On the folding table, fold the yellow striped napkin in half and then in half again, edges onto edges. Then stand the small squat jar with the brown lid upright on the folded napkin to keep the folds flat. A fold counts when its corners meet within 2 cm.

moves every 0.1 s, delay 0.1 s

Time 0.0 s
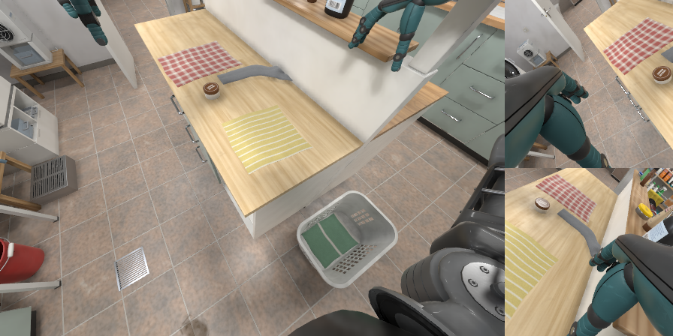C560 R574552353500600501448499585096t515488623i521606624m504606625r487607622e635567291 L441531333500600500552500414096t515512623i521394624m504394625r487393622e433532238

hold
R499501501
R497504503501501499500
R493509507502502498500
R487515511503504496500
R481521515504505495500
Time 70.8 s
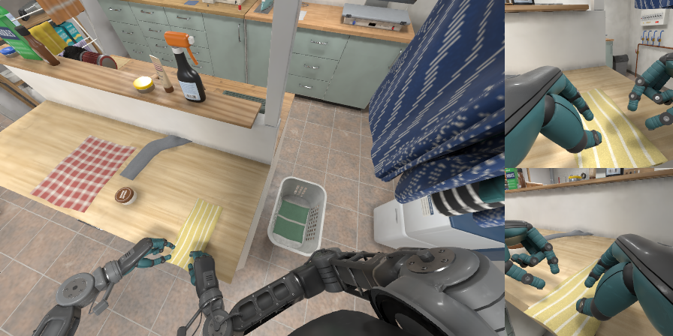C560 R451668250439573530505465594016t515526625i515570625m506543574r490540567e562651244 L431668256564577507470533411017t515475624i515431625m507456574r490460566e399609149

R494507483503499496500i500501500 L494508483504501498500e503497489
R495508484503499496500t500499500e486499498 L495509484504500498500
R496511488504499496500e485498506 L496512488504500499500
R497515494504500497500e489498505 L498515492504500499500
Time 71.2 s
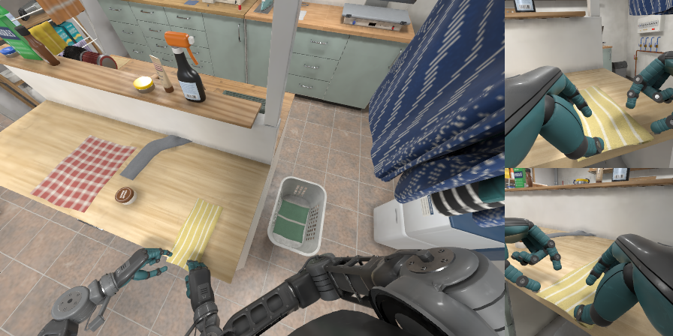C560 R449671243443575534502460592020t515523624i515571625m506543574r490540567e557650243 L429671249565575511470539413020t515478624i515429625m507456574r490460566e401609145

R499517497502500499500 L500518496503500499500
R501518499502500500500 L500519499502500499500
R501515501 L500515501
R500511501 L500511501
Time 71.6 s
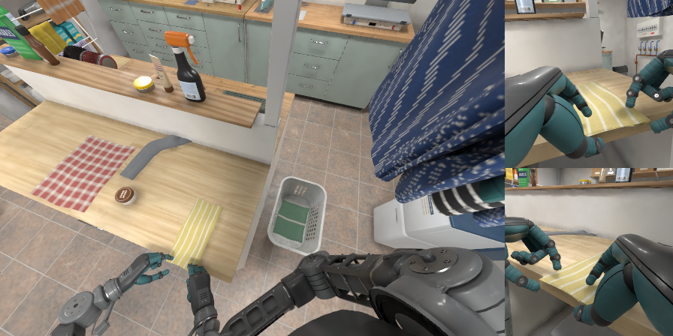C560 R448679242444574537501456590020t515523624i515571625m506543574r490540567e556650243 L428679248566573515471544415020t515478624i515429625m507456574r490460566e404614145

R499509500 L500509500
R500509500 L500509500
L500506500
hold
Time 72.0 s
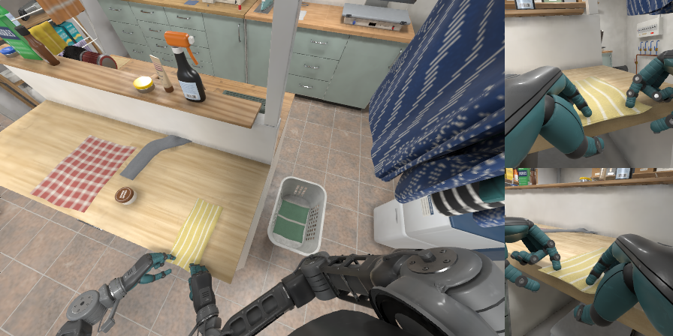C560 R448682242444574537502456590020t515523624i515572625m506543574r490540567e556650242 L428682248567573515471544415020t515478624i515429625m507456574r490460566e405616146

hold
R500503501505500500500t500501500 L500503500505500498500t500497500i499502500
R500503501511500499500t500506499i500495499m500500499r500500499 L500503500510500496500t500495499i500503500
R500503500513500499500t500505500i500496500m500501500 L501503500512500496500t500495500
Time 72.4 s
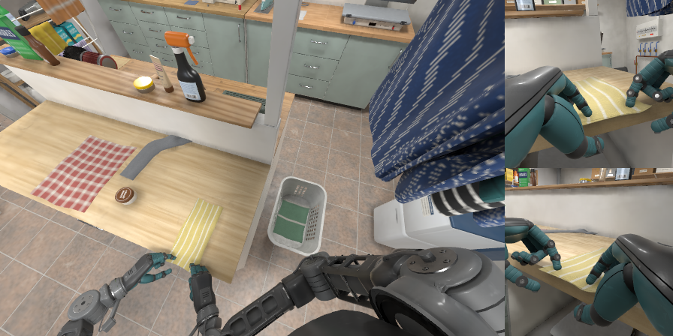C560 R448682242444572541502451587020t515523624i515572625m506543574r490540566e554650242 L428682249568571518472549417019t515477624i515429625m507456574r490460566e407619146

R500502500512500500500t500504500i500496500 L501503499512500496500t500496500i500503500
R500501500508500500500t500503500i500496500m500500501 Li500504500
R499500500t500504500i500495500 L501500500t500497500
R499498500 L500498500500500500500t500496500i500504500
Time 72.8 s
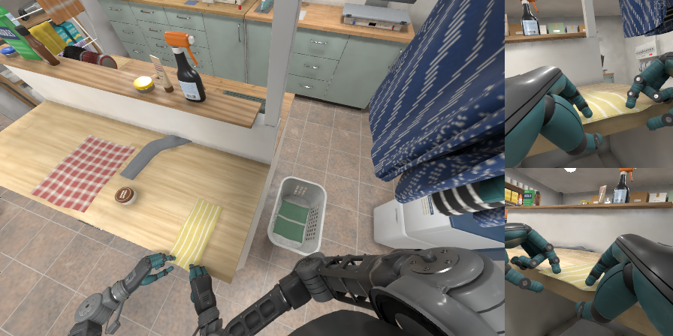C560 R448683243444566551501439579013t515528624i515569625m506544574r490540566e552649241 L429683249571565527474560425013t515472624i515431625m507456574r490460566e410623147

R500498501t500503500i500495500 L500498500i500510500
R500498502t500503500i500495500 L500498501t500497500i500505500
R499498502t500503500i500495500 L500498502t499497500i500506500
R500498502t500503500i501494500 L501498502t500497500i501507499
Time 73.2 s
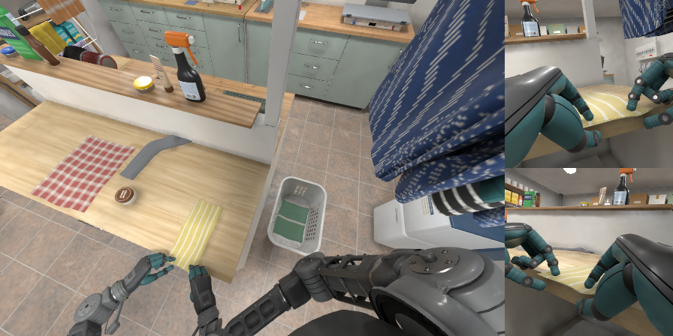C560 R448682243444566551501439580006t515532624i515563626m506543575r490540566e552649242 L429682249571565528474560425006t515468624i515437626m507456574r490460566e410622147

R500497502t500504500i501494500 L501497502t500496500
R500497502i501494500 L501497502t500496500i501506500
R500498501t499504500i500494500 L500498501t500496500i500505500
R500499501t499504500i500493499 L500499501t500496500i501505500
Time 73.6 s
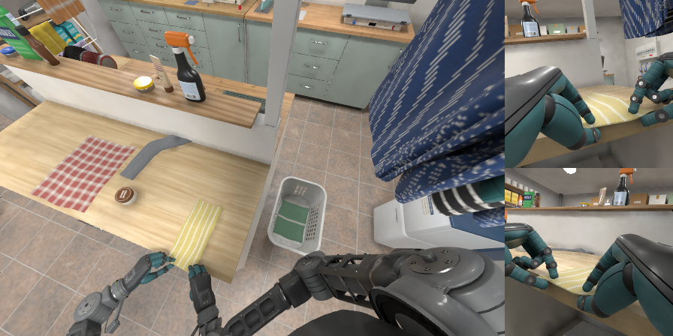C560 R448680244444566551501439580000t515536624i516558626m506543575r490540566e553649242 L429681250571565527474560424000t515464624i516442626m507456574r490460566e410622147

Rt500504500i501492499 Lt500495500i501507499
R500500500t500505500i501492498 Lt500494500i501507499
R500499500499500500500t500506500i500496499 L501498500499500501500t500493500i500505499
R501490503494500502500t500508499i500498499 L502489504494500502500t500491499i500503499
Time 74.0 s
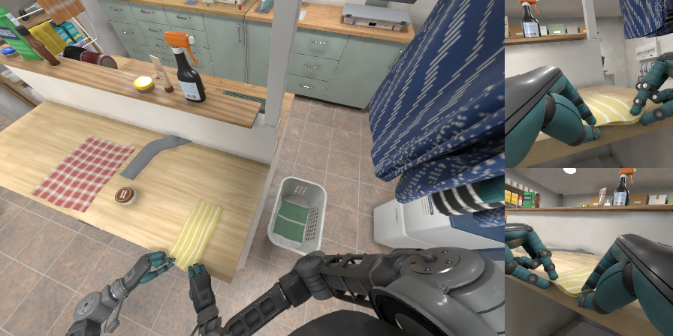C560 R448680244444566551501439580000t515538625i516554626m506543575r490540566e553649243 L429680250571565527474560424000t515463626i516444627m507456574r490460566e409622147

R503481508488500504500t500508499e511501512 L503480508489500504500t500491499
R504476513486500505500t500507498i501493498 L504475513486500505500t500490496i502512496m500500499r500500499
R504475516486500505500t501512495i502484495m500500498r500500499 L505475516485500505500t502481493i504521492m500500497r500500497
R506477519486500505500t502519491i504477491m500500497r500500497 L506476519486500505500t502473489i505527488
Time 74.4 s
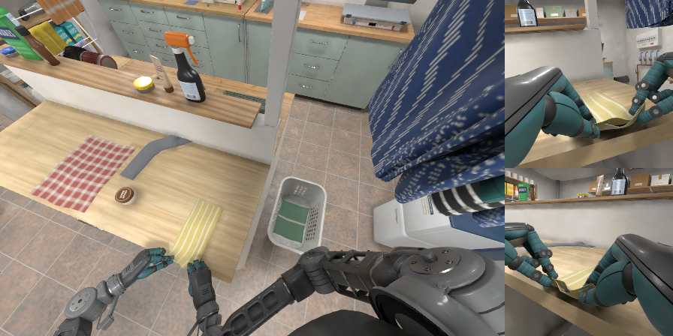C560 R449672247440570539504454589000t515541626i516556627m506543575r490540566e558650248 L430673254567572516471545416000t515461626i516447626m507456574r490460566e402613148

R507479520487500505500t503523490i505475490m500500497 L506478520487500505500m500500497r500500497
R504487514492500503500m500500497r500500497 L504486513492499503500m500500497r500500497
R501495505497500501500m500500497r500500497 L501495504497499501500m500500497
Rm500500497 Lt502474490m500500497r500500497
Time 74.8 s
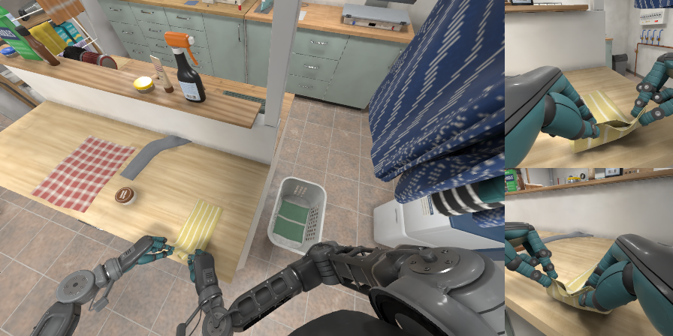C560 R451665254436572528506468595000t515539625i516553626m506544571r490540562e563651251 L432665260563578505469530410000t515460626i516446626m507456570r490460561e398609152

Rm500500497r500500497 Lm500500497r500500497
Rm500500497r500501497 Lm500500497
Rm500500497 Lm500500497r500499498
Rm500500497r500501498 Lm500500497
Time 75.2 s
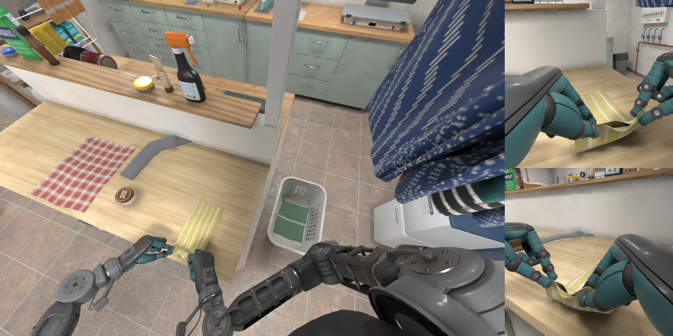C560 R451665253437572528506468595000t515539625i516553626m507544567r490541558e563651251 L432666259563578505469530410000t515460626i517446626m507456566r490460558e398609152

Rm500500497r500501498 Lm500499498r499499499
Rm500501498 Lm500499498r499499499
Rm500501498r500501499
Rm500501499 Lr500499499
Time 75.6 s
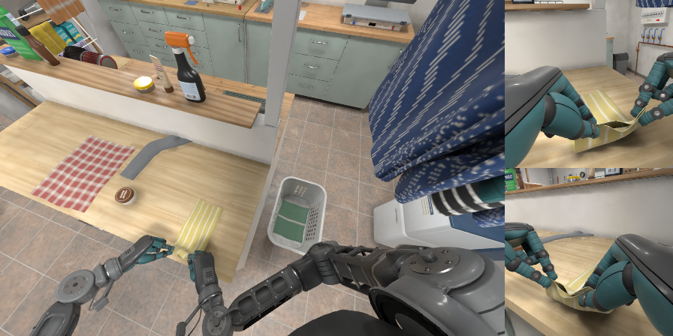C560 R451665253437572528506468595000t515539625i516553626m507544563r490542556e563651251 L432666260563578505469530410000t515460626i517446626m507455563r490458557e398609152

Lr500499499
Lr500499499
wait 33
R501499501499500500500 L500499502499500501500
R504493511494500502500t503523491i504479491 L504492512494500502500t503475490i504524489
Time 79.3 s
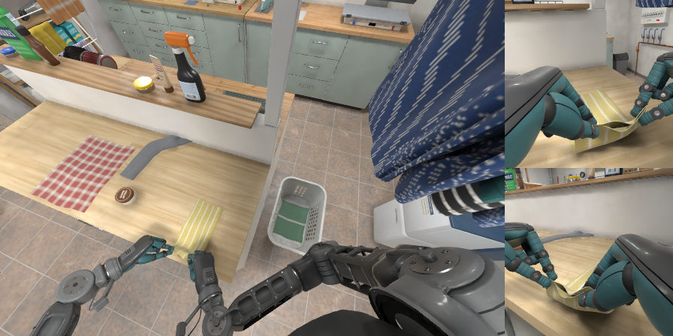C560 R451665254436572528506469595000t515539625i516553626m507545563r490543556e563651251 L432665260563578504469530410000t514460626i517447626m507455563r490457556e398609152

R508487522488500504500 L508485523488500504500t503476491i504523490
R510485530486500505500t503522492i504480492e519499517 L511483531486500505500
R510488531485500505500t502521492e519498518 L511486532485500505500t503477492
R510491532485500505500e520497516 L511490533485500505500i504522491
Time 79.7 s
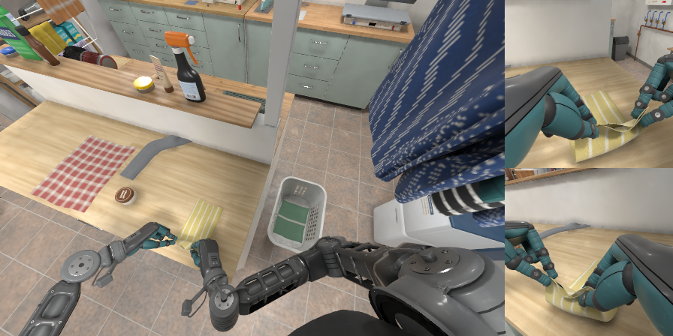C560 R454660264432572514508488599000t514539625i516553626m507545563r490543556e570650257 L436659270558581488467510406000t514460626i516446626m507455563r490457556e395610165

R511494533485500505500i503481492e521496514 L511492533486499505500
R511497533486500505500e521495514 L511495533486499505500t503478492
R511500533486500505500i503481492e521494514 L511499533485500505500
R511503532486500505500t501520493e521494514 L511502533485500505500
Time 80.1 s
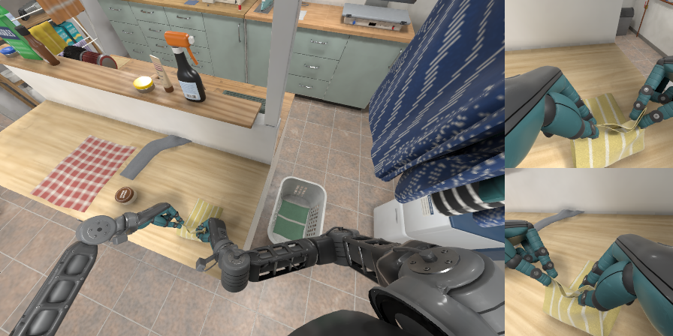C560 R458658277426568499508510599000t514541625i521553626m507545563r490543556e579648263 L441657284552580471467487406000t514460626i516446626m507455563r490457556e396611186

R511506531485500505500e520493513 L511506532486500505500
R510509529485500505500e520493512 L511509530486500506500
R510512528486501505500e518492511 L510512528486500506500
R509516525488500504500 L509515525488500504500
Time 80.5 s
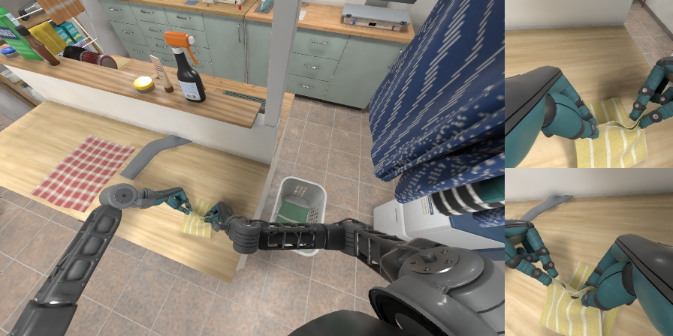C560 R463661289421560485506531595000t511541625i516554626m507545563r490543556e588645268 L445661296546576454469465412000t514460626i516446626m507455563r490457556e403610208

R508518522491500503500 L508517523491500503500
R506519518495500502500 L507519519495500502500
R505521515t506518493 L505521515
R504522512 L504523511
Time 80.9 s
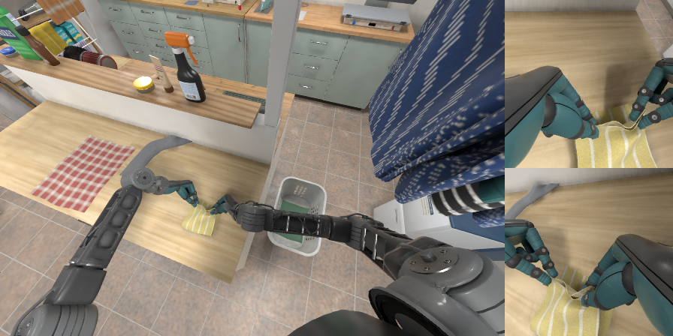C560 R465669297420556480505540592000t511541625i516554626m507545563r490543556e592643270 L448669304544573447470456415000t514460626i516446626m507455563r490457556e412610220

R504521509 L503521508
R502514504 L502514504
hold
hold
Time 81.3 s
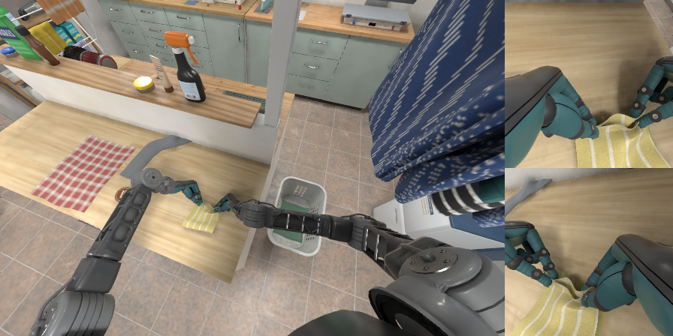C560 R466674300419556480505540592000t511540625i516553626m507545563r490543556e593643269 L448675307543573447470456415000t514460626i516446626m507455563r490457556e416612223

L500500500
hold
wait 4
R502501497
R503501495i503482493 Lt503478492i504521491
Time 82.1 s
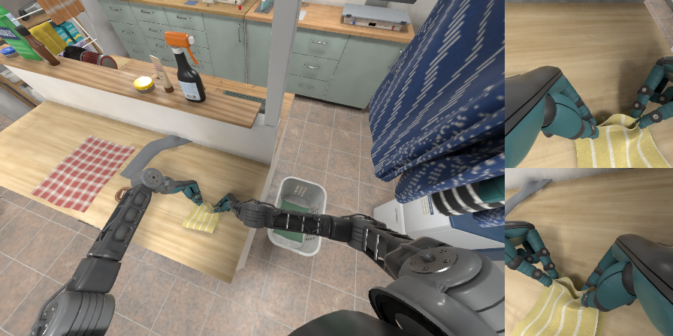C560 R466674300419556480505539592000t511540625i516553626m507545563r490543556e593643269 L448675307543573448470457415000t514460626i516446626m507455563r490457556e416612223

Rt505513495i502488495m500500503r500500502 L500500500t503485494i503515494m500500503r500501502
Rt504502498i499499498m500499506r500499505 L499500500t502497498i501503498m500501506r500501505
Rt502494499i496507499m500497509r500499507 Lt501506499i499495499m499501510r500502509
Rt504493500i498508500m500499508 Lt500507499i498493499m500501508r500502508
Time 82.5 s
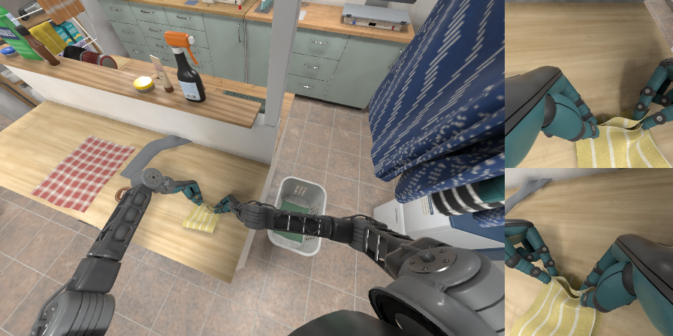C560 R467675299420556480505539592000t512539624i517554625m507544567r490542559e594643269 L448675307543573447470457415000t515461625i517446626m507456567r490458559e416612223

Rt502493500i498508500m500500503r500499505 Lt500507499i498493500m500500506
Rt500497500i499503500m500500502r500499504 Lt500504499i499496500m500500502
Rt500499500m500500502 Lt500501500i500499500
R500500500t500496500i500503500 Lt500504500i499496500
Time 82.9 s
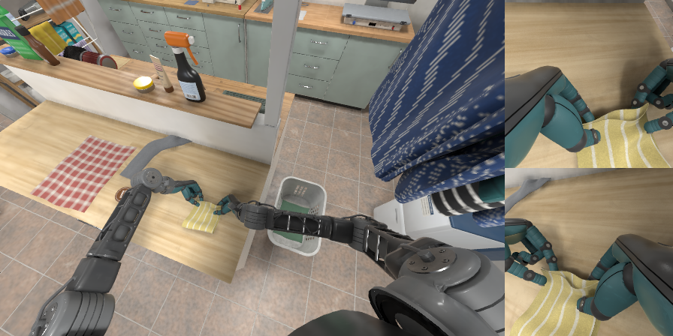C560 R467675299420556480505540592004t515533624i515561625m507543573r490541566e594643269 L448675307543573447470457415005t515467624i515439625m506456574r490460566e416612223

R500500502502500499500 L501500502503500499500
R501500504506500498500t500494500i500506500 L501500504506500498500t500506500i499494500
R502499506510500496500e499499502 L502500506510500497500i500496500
R504500509514500495500t500495500i499505500e499499502 L503500509514500495500t501504500i500495500
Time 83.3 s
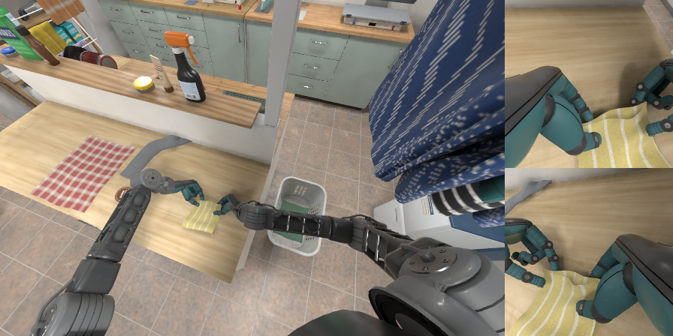C560 R467675300421559483506534594011t515528624i516565625m507543575r490540566e593643269 L448675308545575452470462413012t515472624i515435625m506456574r490460566e415613221

R504500513517500494500e499500502 L504500512517500494500
R505501513517500494500t500496500i500504500 L504501513516500495500t500504500i500496500
R505498515514500495500 L505499515515500495500t500503500
R506494516511500496500t500496500i500504500 L506495516512500495500t500504500i500496500
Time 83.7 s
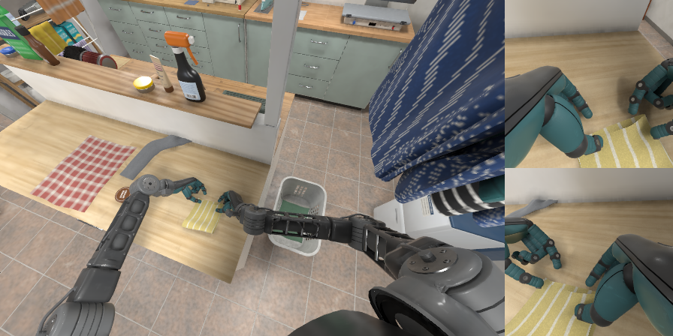C560 R469675306426568498508511599018t515524624i515570625m507543575r490540566e593643270 L450675314551581470467486407018t515476624i515430625m506456574r490460566e416618218

R504483514507500498500 L505485513507499497500
R503473510t500495500i500505500 L503472510t500505500i500495500e493490503
R502467506 L501466506
R503466500i500502500e501495510 L497468502500500501500t500506500i500495500
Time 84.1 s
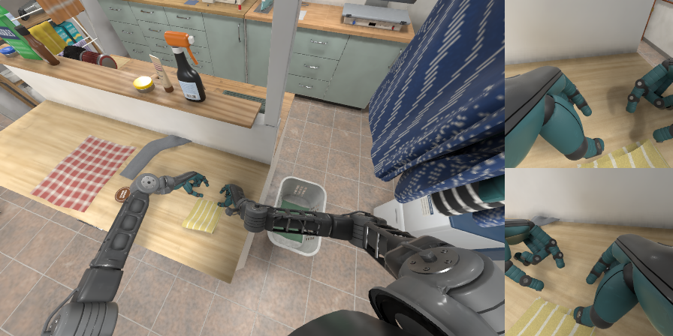C560 R471667311428569504508502600025t515519624i515575625m507543575r490540566e594641273 L452667319554581477468495405025t515480624i515425625m506456574r490460566e414615219

R512470485e510495504 L479480497500497505500t500516500i500484500
R524474473e522495495 L459492495501493509500t500527500i500474499
R530478465e527494490 L450499493502491510500t500524500i500477499
R529479467e525493490 L449500494502491510500
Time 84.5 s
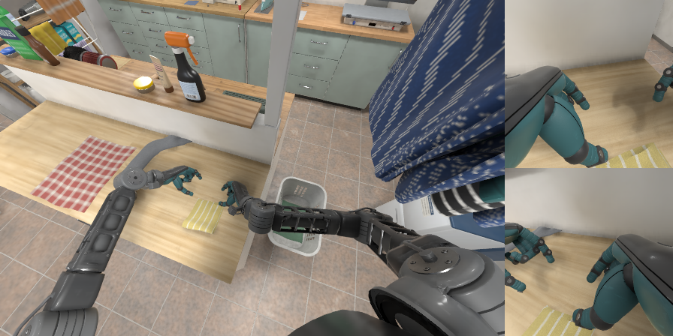C560 R478654303428569504508503600027t515518624i515576625m507543575r490540566e602639272 L441660318548586482475494404057t515502625i515404625m506456574r490460566e407611213

R518486479 L448499495501492511500
R506495492 L449500495501492511500t500501500
L449500495502491511500
L449500495502491511500
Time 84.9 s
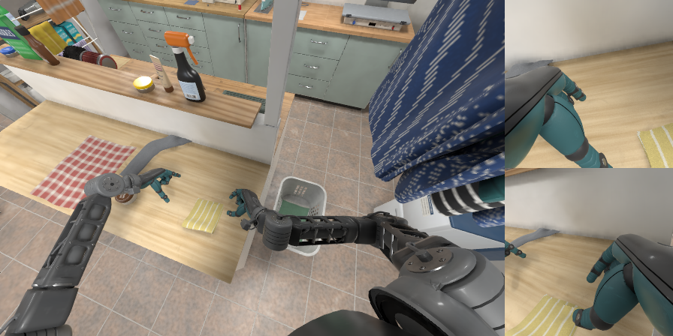C560 R484650296428569504508502600027t515518624i515576625m507543575r490540566e606638270 L418660316536593489488493401069t515510624i515396624m506456574r490460566e401607207

L450500495502491512500
L450500495501491512500
L450500494501492511500e492490493
L449500495502492511500e493491493
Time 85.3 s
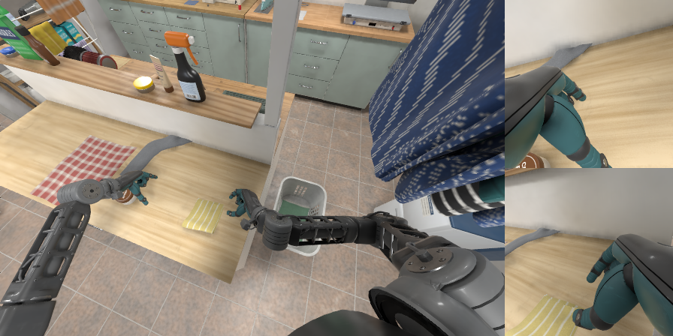C560 R484650296428569504508503600027t515518624i515576625m507543575r490540566e606638270 L396660314521598495502494400069t515511624i515396624m506456574r490460566e398604203

L449500495502491511500e494492495
L451501495501491511500
L457500496501493510500
L466501497501494508500
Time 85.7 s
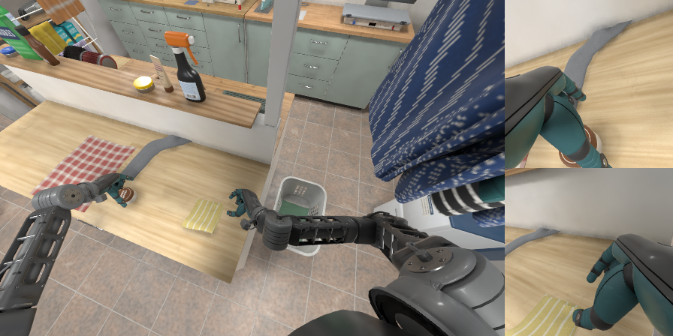C560 R484650296428569504508503600027t515518624i515576625m507543575r490540566e606638270 L374660313506600499515498401069t515511624i515396624m506456574r490460566e396601202

L481501498
hold
L500500500
L500500500500500501500
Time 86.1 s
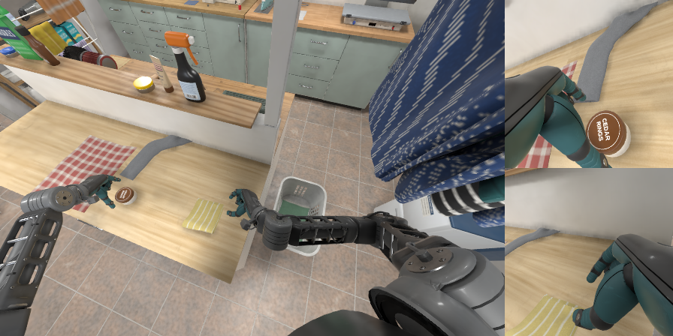C560 R484650296428569504508503600027t515518624i515576625m507543575r490540566e606638270 L367661312501600500519500402069t515511624i515396624m506456574r490460566e396601202

hold
hold
hold
Li501499500m500500504
Lt500501500i504499500m499495522
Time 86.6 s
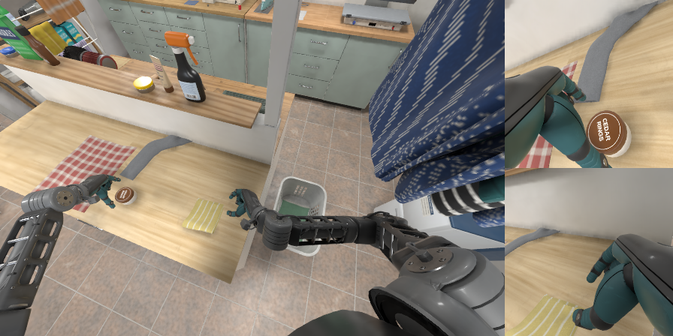C560 R484650296428569504508503600027t515518624i515576625m507543575r490540566e606638270 L367661312500600500519500402069t515511624i515396624m506457575r490460566e396601202

Li507498500m498473544
Lt500501500i507498500m500448545
Lt500501500m501445527
Lm502465507
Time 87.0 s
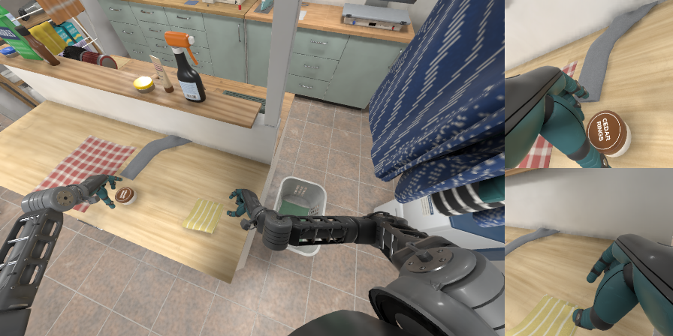C560 R484650296428569504508503600027t515518624i515576625m507543575r490540566e606638270 L367661312500600500519500402094t515512623i523395624m505411626r490460566e396601202

Lm501483500
hold
Lm500496500
L500502500
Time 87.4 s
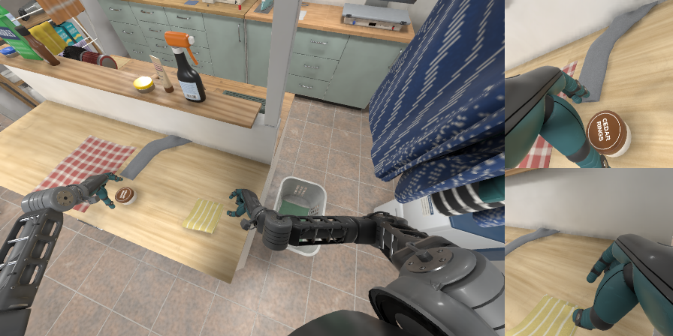C560 R484650296428569504508503600027t515518624i515576625m507543575r490540566e606638270 L367661312500600500519500402096t515512623i524395624m506394626r490460566e396601202

L499511503
L499522506
L500528505
L500528502
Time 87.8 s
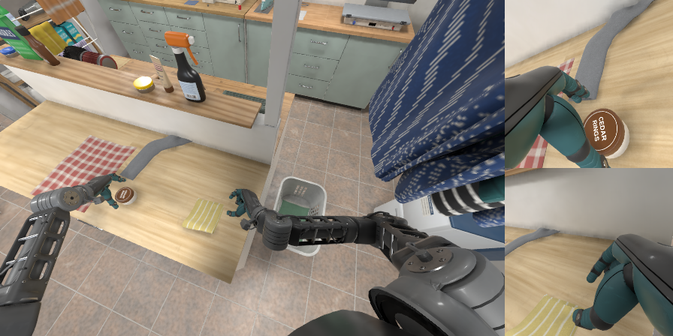C560 R484650296428569504508502600027t515518624i515576625m507543575r490540566e606638270 L367668314500600500519500402096t515512623i524395624m506393626r490460566e399604206

L500523501
L500516501
L499508500
hold
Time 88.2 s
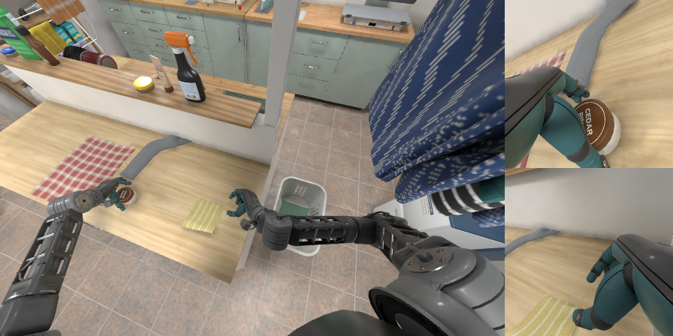C560 R484650296428569504508503600027t515518624i515576625m507543575r490540566e606638270 L367676314500600500519500402096t515512623i524395624m506393626r490460566e401606208

L501500500
L501500500t500490502i500506501m500506500
Lt500484502i500512501m500512500
Lt500485501i500511501
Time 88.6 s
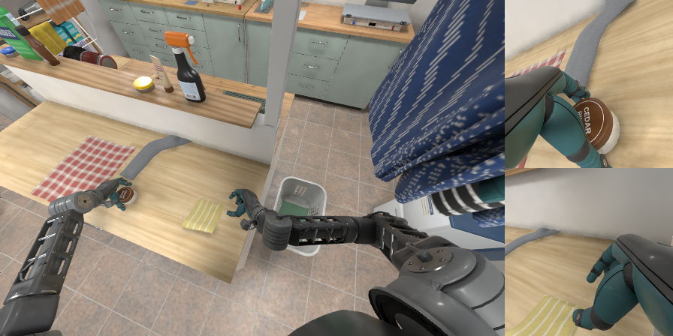C560 R484650296428569504508503600027t515518624i515576625m507543575r490540566e606638270 L367676314500600500519500402088t515503625i523402627m506399626r490460566e401606208

Lt500490500i500507499m500511500
Lt500492499i500507499m500511500
Lt500490500i500509500m500511500
Lt500495500i500510500m500511500
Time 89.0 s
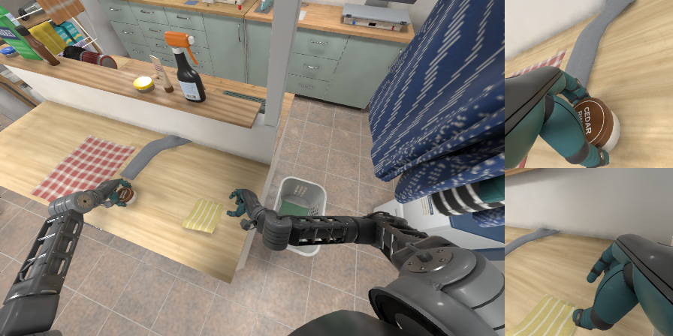C560 R484650296428569504508503600027t515518624i515576625m507543575r490540566e606638270 L367676314500600500519500402064t515492624i523412626m506413626r490460566e401606208

Lt500496500i500501500m500502499
Lt501483499i500504500m500505499r500499498
Lt502471496i499508500m500509498r500500497
Lt502469495i499513500m500513498
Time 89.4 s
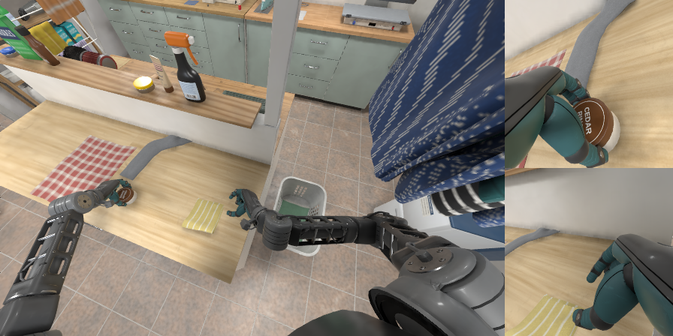C560 R484650296428569504508503600027t515518624i515576625m507543575r490540566e606638270 L367676314500600500519500402061t515489625i524413626m506413625r490459564e401606208

Li499515499m500516497r500500497
Li499516499m500517497r500500497
hold
Lr500499497
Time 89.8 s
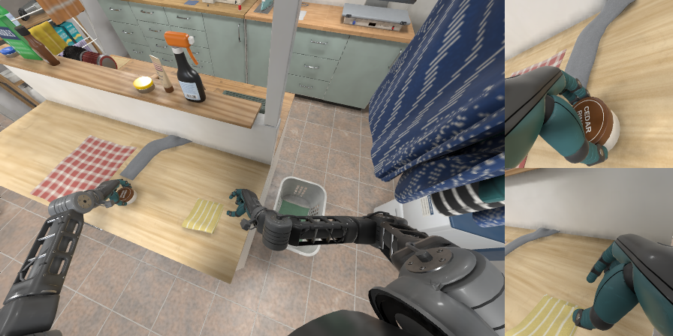C560 R484650296428569504508503600027t515518624i515576625m507543575r490540566e606638270 L367676314500600500519500402060t516488625i524414626m506414625r490460560e401606208

hold
R503501499500501498500 L500497500
R506503498500501496500 L500491500t501471494m500516497r500499498
R506503497499501495500 L501475500
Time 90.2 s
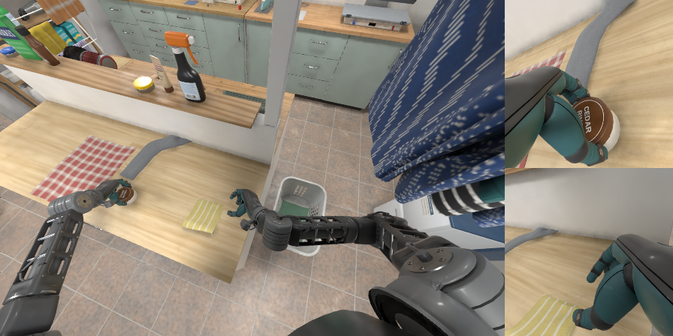C560 R485650296430571504509502600027t515518624i515576625m507543575r490540566e606638270 L367674314500600500519500402060t516488625i524414626m506414625r490458558e401606208

R506503497499501495500 L506461499e486485486
R506503497499501496500 L520465495r500499499
R507504497499501496500 L536480491
R508504498499502495500 L547494489
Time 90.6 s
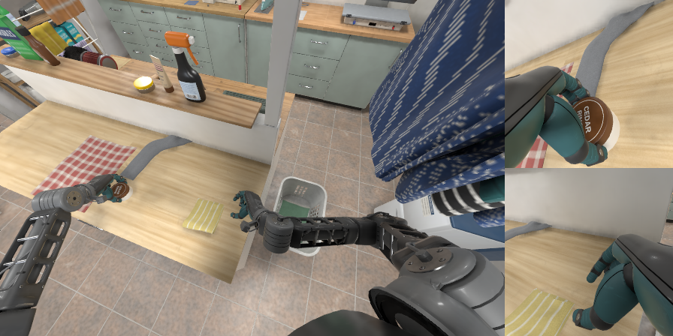C560 R489652295435576504510503599027t515518624i515576625m507543575r490540566e606638270 L375661312499600500519500402060t515488624i524414626m506414625r489457556e395602200

R507503498500502495500 L548498489
R506503498500501495500 L549500489
R507503497499501495500 L549501489
R506503498499501495500 L549501489
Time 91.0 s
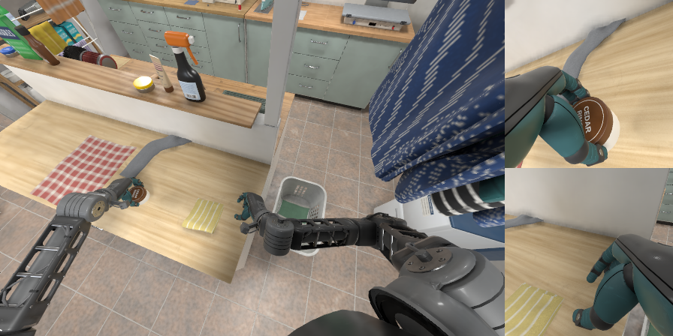C560 R492653294441580505513503599027t515518624i515576625m507543575r490540566e605638270 L396661307500600500519500402060t515488624i524414626m506414625r489457556e394604193

R506503498499501496500 L548501489e500504493
R504502499500501497500 L549501489500500500500e501504495
L549500489
L549501489
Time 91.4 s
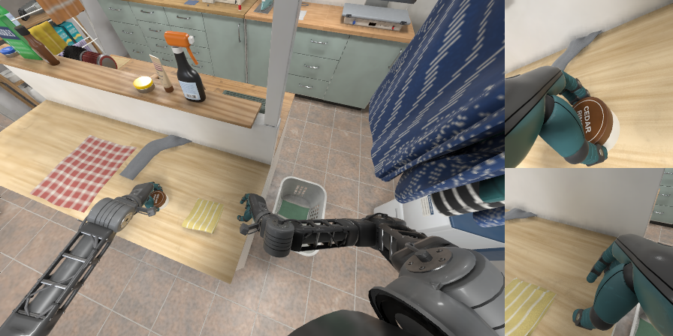C560 R493654293444583505514503599027t515518624i515576625m507543575r490540566e605639269 L417661302499600500519500402060t515488624i524414626m506414625r489457556e395606190

R500500500 L549502489500500499500
L549501489
L549501489
L549502489
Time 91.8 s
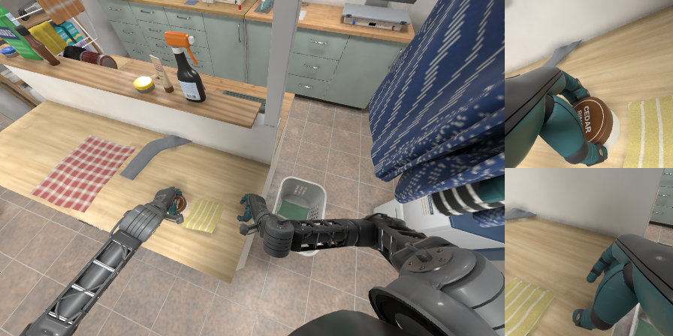C560 R493654293444583505514503599027t515518624i515576625m507543575r490540566e605639269 L438662297500600500519500402060t515488624i524414626m506414625r489457556e398612192

L546506489500500500500
L534511492e510511508
L520515496e507508505
L508510499
